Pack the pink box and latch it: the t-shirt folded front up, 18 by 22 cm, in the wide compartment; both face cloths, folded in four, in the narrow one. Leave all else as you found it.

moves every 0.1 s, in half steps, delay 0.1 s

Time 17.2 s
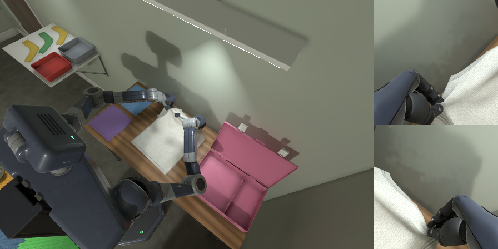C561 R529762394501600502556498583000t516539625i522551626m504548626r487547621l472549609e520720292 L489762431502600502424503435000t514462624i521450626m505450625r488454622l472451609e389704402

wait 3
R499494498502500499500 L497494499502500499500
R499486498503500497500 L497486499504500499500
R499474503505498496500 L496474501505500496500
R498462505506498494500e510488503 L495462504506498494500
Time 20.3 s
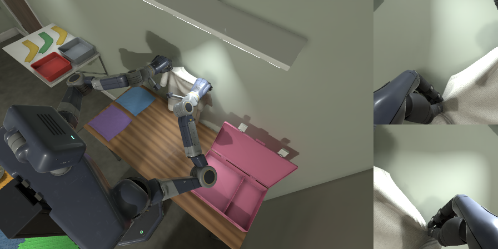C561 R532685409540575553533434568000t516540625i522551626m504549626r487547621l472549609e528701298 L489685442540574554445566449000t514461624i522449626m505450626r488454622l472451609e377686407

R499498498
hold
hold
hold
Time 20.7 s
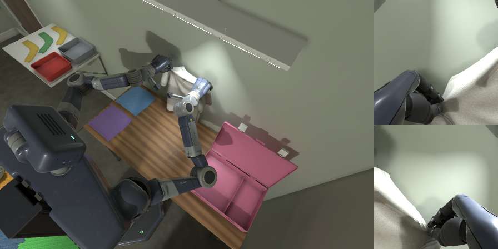C561 R532685409540574554533434567000t516540625i522551626m504549626r487547621l472549609e528701298 L489684442540574554445566449000t514461624i522449626m505450626r488454622l472451609e377686407

hold
hold
hold
hold
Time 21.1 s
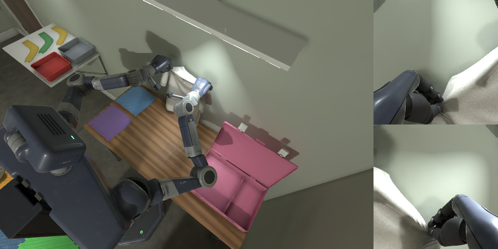C561 R532685409540574554533434567000t516540625i522551626m504549626r487547621l472549609e528701298 L489684442540574554445566449000t514461624i522449626m505450626r488454622l472451609e377686407

hold
hold
hold
hold
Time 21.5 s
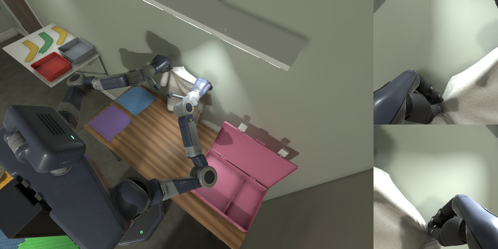C561 R532685409540574554533434567000t516540625i522551626m504549626r487547621l472549609e528701298 L489684442540574554445566449000t514461624i522449626m505450626r488454622l472451609e377686407

hold
hold
hold
hold
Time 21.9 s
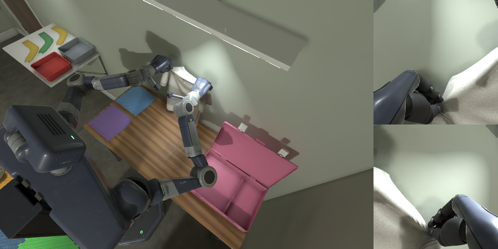C561 R532685409540574554533434567000t516540625i522551626m504549626r487547621l472549609e528701298 L489684442540574554445566449000t514461624i522449626m505450626r488454622l472451609e377686407

hold
hold
hold
hold
hold
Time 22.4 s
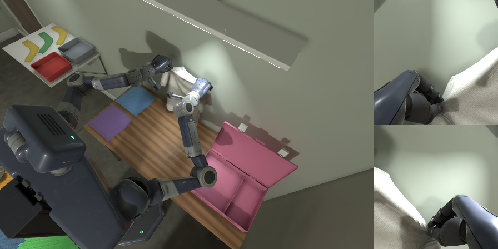C561 R532685409540574554533434567000t516540625i522551626m504549626r487547621l472549609e528701298 L489684442540574554445566449000t514461624i522449626m505450626r488454622l472451609e377686407

hold
R496500495 L495500493
R492502490 L492502490
R489506483e503502490 L488504485
R485510478 L484508478
R479514471 L477514472
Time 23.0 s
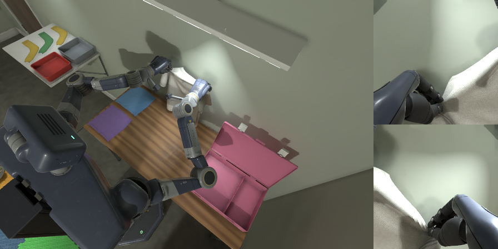C561 R531685407540574554533434567000t516540625i522551626m504549626r487547621l472549609e529702297 L488685440540574554445566449000t514461624i522449626m505450626r488454622l472451609e376686407

R473520467 L476518468
R474522465 L473522467e479516495
R474526465498500501500 L472526465
R474528465 L474528465499500503500
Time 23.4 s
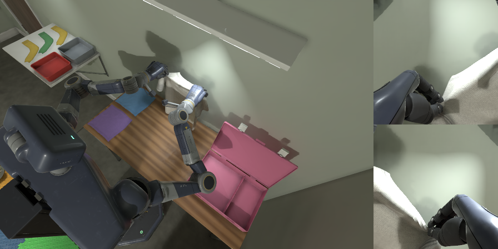C561 R526690401540574554533434567000t516540625i522551626m504549626r487547621l472549609e528707292 L483689434540574554445567449000t514461624i522449626m505450626r488454622l472451609e372690406

R475530467498500501500e495524481 L476530464
R476532468 L475532467498500501500
R476532468498500501500 L476534468498500501500e480522492
R478534470497500503500 L476534470
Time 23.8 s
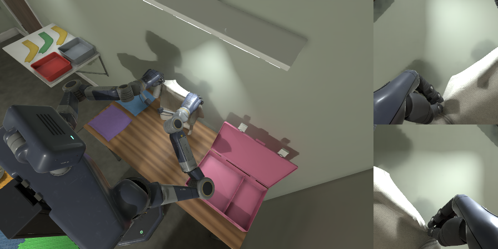C561 R521696394540575553533434568000t516540625i522551626m504549626r487547621l472549609e526713287 L477696426540575553445566449000t514461624i522449626m505450626r488454622l472451609e367696404

R481534471 L477536472
R482536473 L480538473499500503500
R482534475498500501500e487524477 L480536475
R484530478 L484530478498500501500
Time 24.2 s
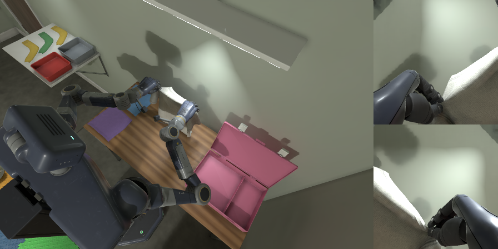C561 R517704387538576552534436568000t516540625i522551626m504549626r487547621l472549609e523720282 L472704421539576553444565448000t514461624i522449626m506450626r488454622l472451609e363702402

R488524483 L489524483
R492516490 L493516488
R495510493 L495508493
hold
